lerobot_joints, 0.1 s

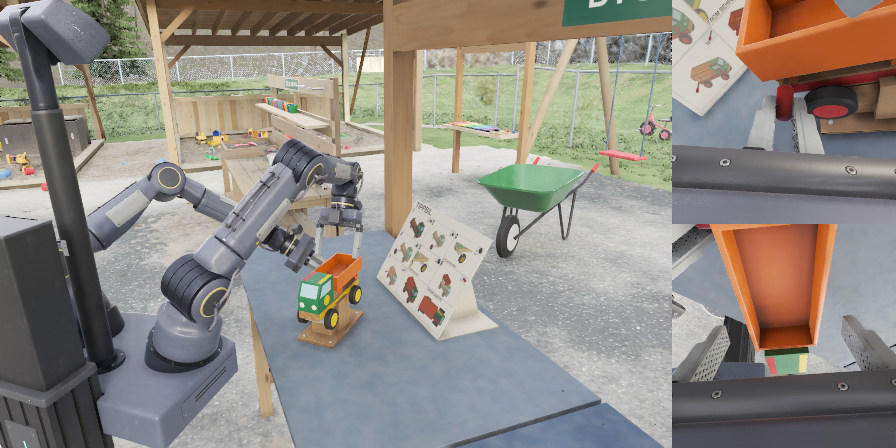R joints 16 42 11 64 -27 98 5, 487 -346 212, -41 2 -91, -9 -100 2, 104. L joints -27 75 9 65 52 21 49, 557 -288 121, 18 -81 -56, -89 10 -45, 14. Torso joints 516. Base. Camera -657 -802 715, 88 35 -32, 36 -93 -4
{"right_j1.pos": 16.0, "right_j2.pos": 41.5, "right_j3.pos": 10.8, "right_j4.pos": 64.0, "right_j5.pos": -27.4, "right_j6.pos": 97.9, "right_j7.pos": 5.2, "right_grip.pos": 95, "left_j1.pos": -26.8, "left_j2.pos": 74.5, "left_j3.pos": 8.6, "left_j4.pos": 64.8, "left_j5.pos": 52.0, "left_j6.pos": 21.4, "left_j7.pos": 49.2, "left_grip.pos": 13, "t1.pos": 516.3, "forward.pos": 0.0, "left.pos": 0.0, "turn_left.pos": 0.0}

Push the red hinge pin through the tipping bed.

{"right_j1.pos": 16.0, "right_j2.pos": 41.5, "right_j3.pos": 10.8, "right_j4.pos": 64.0, "right_j5.pos": -27.4, "right_j6.pos": 97.9, "right_j7.pos": 5.2, "right_grip.pos": 95, "left_j1.pos": -27.7, "left_j2.pos": 75.2, "left_j3.pos": 8.2, "left_j4.pos": 63.7, "left_j5.pos": 52.0, "left_j6.pos": 21.4, "left_j7.pos": 50.1, "left_grip.pos": 0, "t1.pos": 516.3, "forward.pos": 0.0, "left.pos": -0.1, "turn_left.pos": 0.0}
